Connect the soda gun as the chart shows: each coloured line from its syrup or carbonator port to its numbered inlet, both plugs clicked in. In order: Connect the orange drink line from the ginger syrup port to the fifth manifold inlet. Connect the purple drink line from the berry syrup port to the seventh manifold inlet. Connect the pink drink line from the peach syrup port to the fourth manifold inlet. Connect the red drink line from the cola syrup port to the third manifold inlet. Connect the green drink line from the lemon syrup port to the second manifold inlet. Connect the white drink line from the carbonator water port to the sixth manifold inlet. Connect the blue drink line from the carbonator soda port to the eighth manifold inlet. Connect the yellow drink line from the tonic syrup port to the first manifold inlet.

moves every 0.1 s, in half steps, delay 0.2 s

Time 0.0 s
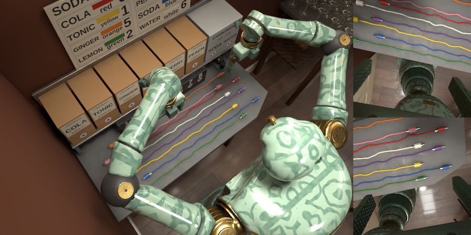C564 R568725414500600500580500560110e639682404 L493712348500600500580500560110e467668281

hold
R501494499 L501494499
R501482499e501482496 L501482499e508476494
R501468499e502464491 L503468497e514454491
R503456497501500501500e501452490 L503456497501500501500e515444489
R501446496e501446487 L503448497e517442491
R501448499e499448489 L500448497e515446492
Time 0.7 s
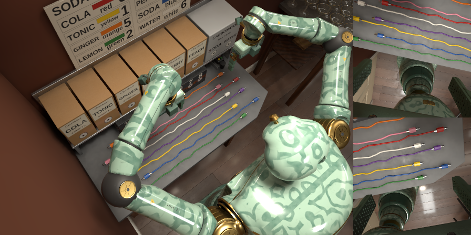C564 R568720414500600500580500560110e639678403 L493707348500600500580500560110e469663280

R500456500e500454492 L500454500e511454497
R500460500e498456493 L500460500e508456497
R500460500e498456493 L500462500e508456497
R501458499e498454493 L500456500e508456497
R501460499e498456493 L501458499e507458498
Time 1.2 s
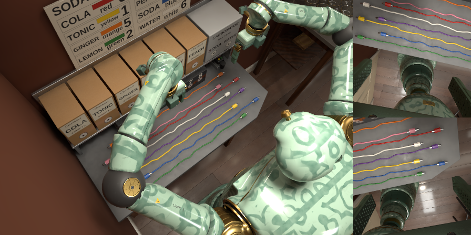C564 R568707414500600500580500560110e639665401 L493694347500600500580500560110e472649278

R500460500e498454493 L500460500e507458498
R500460500e497450492 L500462500e507458498
R500460500500500500500e498448490 L500460500e507458498
R500466500e498452493 L499466499e504462498
R500476500e498460496 L500476500e500466500
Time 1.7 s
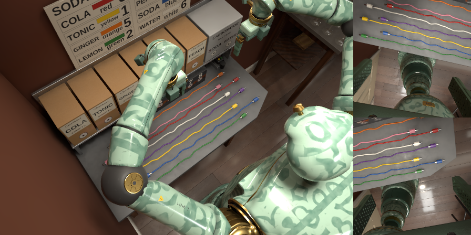C564 R568696414500600500580500560110e638652398 L493683348500600500580500560110e474638278

R500490500500500500500 L500490500e500482500
Le500496500
R500500500 L500500500499500499500
L500496500
hold
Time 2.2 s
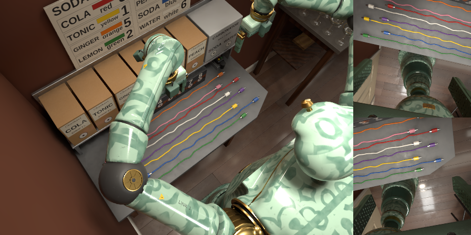C564 R568693414500600500580500560110e638645398 L493679348500600500580500560110e475631278

hold
L501500499
L503506503501504501500
L505516507500508503500
L505526510499510501500e492520517
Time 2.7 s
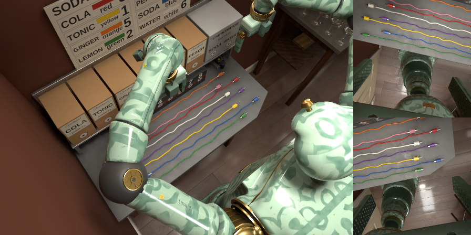C564 R568692414500600500580500560110e638644397 L493680348500600500580500560110e475631278

L508534512500512503500e487530520
L512542516500516503500e486538525
L515548519502520504500e486544528
L518554522503524503500e484552529
L524558524504526501500e483562531
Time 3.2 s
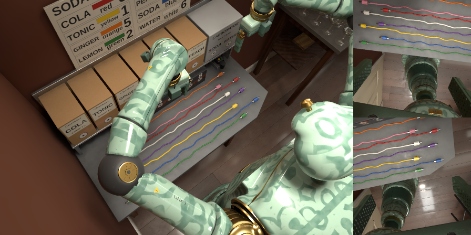C564 R568692414500600500580500560110e638644397 L495689351498600500587502549110e473637283

L528562526507526501500e485568532
L532566527511526499500e484580529
L535566529514526496500e486588525
L540566531517526496500e490596526
L543560530520524496500e495604520
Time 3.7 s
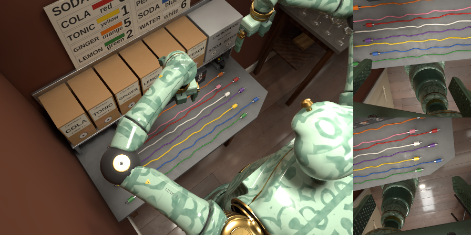C564 R568692414500600500580500560110e638644397 L502706359498600507596500527110e469655291

L544558529522522493500e499608513
L541552529525518490500e503612503
L538546529528512490500e510618495
L531542525531506490500e516620488
L522538523531502490500e523620478
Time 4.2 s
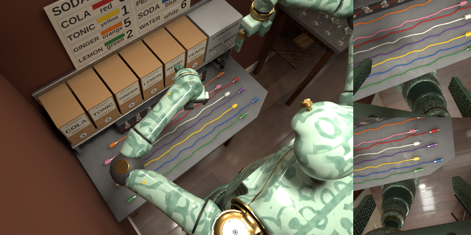C564 R568692414500600500580500560110e638644397 L514721367507596526599491507110e468682296

L511534518531496490500e531620469
L496530513529488491500e536614460
L482532505528482493500e541610451
L467532497525478496500e547600445
L454536488520472499500e552592439
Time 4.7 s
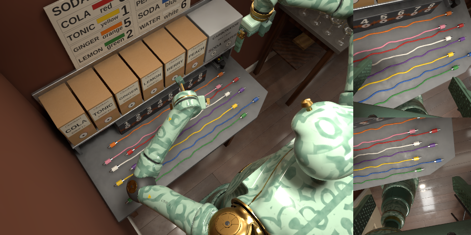C564 R568692414500600500580500560110e638644397 L516731372513585551598481507110e475714290

L442540477517468502500e556584435
L435544465513466504500e557576431
L431546454509464505500e557564431
L428548443503464508500e559554432
L429546433499466510500e558544433
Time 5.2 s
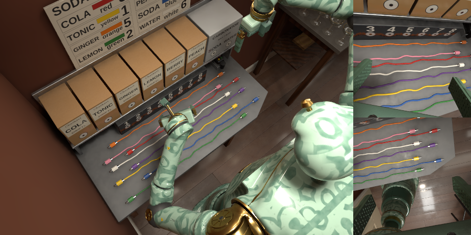C564 R568692414500600500580500560110e638644397 L501742366497576565593478529110e488738273

L431546427496466510500e556536435
L437544424494468513500e551526441
L444540422492470512500e547520445
L451534426491474510500e541514451
L460528431491478510500e538510458
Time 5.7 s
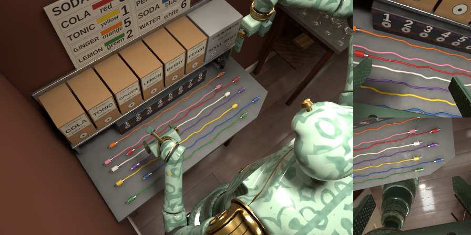C564 R568692414500600500580500560110e638644397 L483754347471575559581487557110e503749254

L467522438491480510500e532506464
L473518449492484509500e526504472
L481512461493490505500e517502481
L489508474494494503500e511502488
L495502487497496503500
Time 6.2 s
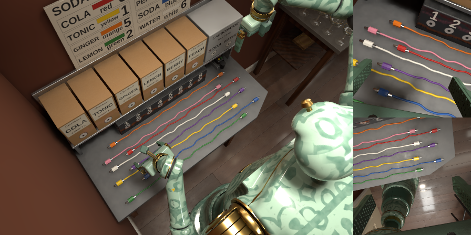C564 R568692414500600500580500560110e638644397 L473761331455576546570498571110e512751243

hold
hold
hold
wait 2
R497502494499502501500 L500500500
R491506489494504503500
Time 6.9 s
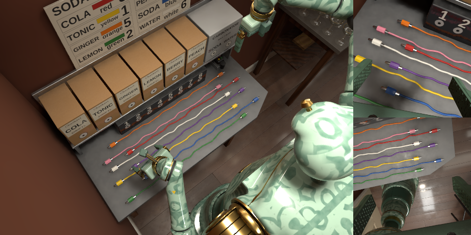C564 R568692414500600500580500560110e638644397 L472761328453576544569500573110e514751241

R485512481490506505500
R479516473486508506500
R473518465483512509500
R467520456476516511500
R463520448472518513500
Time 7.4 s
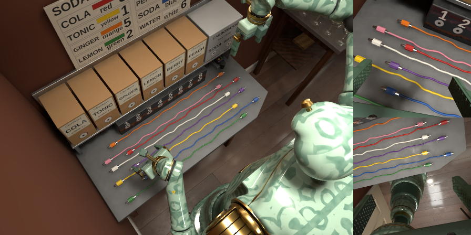C564 R564695409496600492583508555110e637647399 L472761328453576544569500573110e514751241

R460520440467522513500
R458516433461526510500
R457510426454530509500
R455504422447536508500
R458494421441538506500e499568513
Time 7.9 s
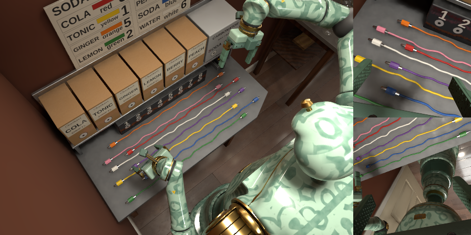C564 R553700394482592466590530531110e635656402 L472761328453576544569500573110e514751241

R461484424435540500500e503570508
R462472428428542497500e505574507 Le501500501
R467458435420544490500e509578502
R473448449413544483500e513586498
R478436464404542478500e515586492
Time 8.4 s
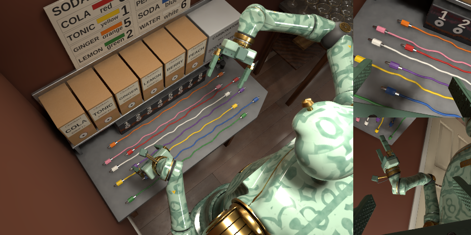C564 R542697374461561430592532477110e634673405 L472762328453577544569500573110e514751241

R482432484397538474500e521586486
R476432503395538473500e519586482
R463438517398538475500e512584478
R451448531398538478500e506584473
R451460548400536479500e503580470
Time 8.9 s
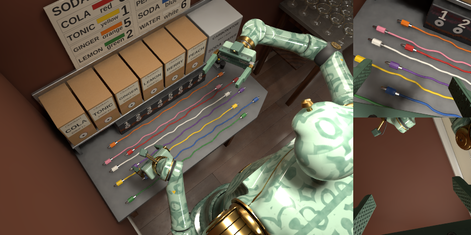C564 R535680369439501421575471441110e638695402 L472761328453576544569500573110e514751241

R456474563400534479500e503576467
R461490573401534481500e501572463
R466506577406534482500e500568462
R474522579407534483500e498564460
R483538582407532486500
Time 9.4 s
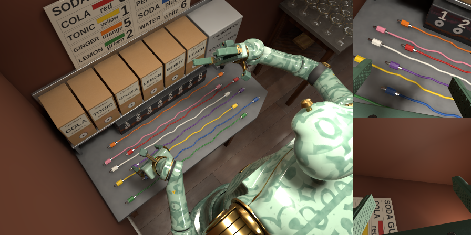C564 R524673382417463459551419470110e638714395 L472761328453576544569500573110e514751241

R494556581407532486500
R507572576410532486500e502554453
R518588573409532488500e505550450
R529598564412534490500e504548447
R537606552416534489500e504546447
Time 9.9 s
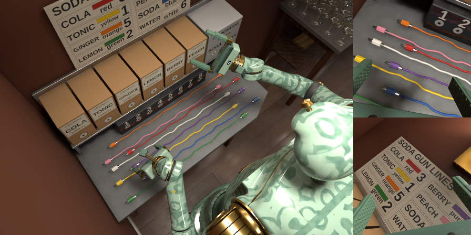C564 R521687405408468524539416539110e638730384 L472761328453576544569500573110e514752241

R544612540420534490500e504542447
R554616527425534491500e507540447
R559614515430536491500e507534447
R564612504434536489500e506530449
R566604495440534489500e506526452
